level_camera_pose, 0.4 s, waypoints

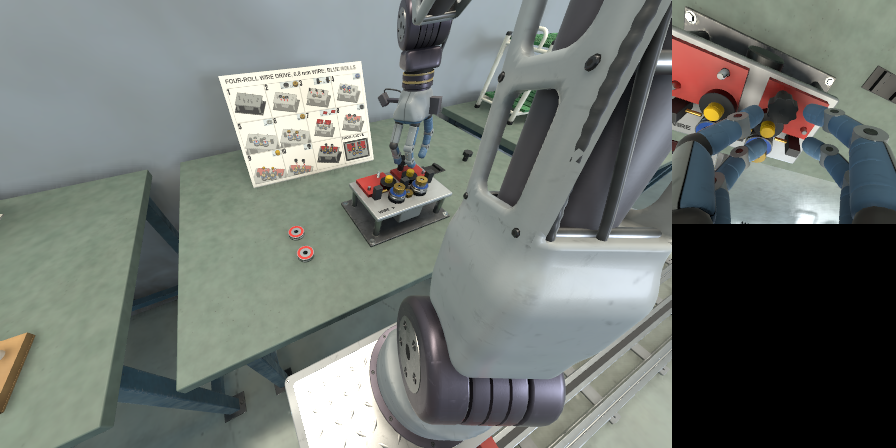R 185 301 501, 13 99 -10, 65 -1 76, 36, tips 19 -26 146, 18 26 147, -18 26 147, -18 -26 147. Base. Head -24 48. Camera 443, 0 74 67, 100 0 0
R546575375513599490565499576036t500500500i500500500m500500500r500500500 B500500500 E500500

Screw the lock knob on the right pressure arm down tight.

R547575379516599506471499596036 E499500
